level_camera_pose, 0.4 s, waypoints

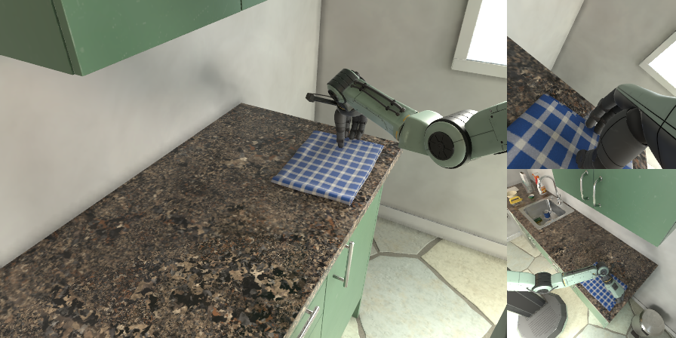R 267 659 1109, 1 100 1, 49 -2 87, 40, tips 20 26 149, 27 85 150, 6 85 150, -16 86 145. Camera 681, -2 57 82, 100 3 0
R567665527501600501549498587040t500500500i500500500m500500500r500500500

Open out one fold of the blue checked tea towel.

R566665526504600507549492587028t500506500i500493500m500493500r500493500
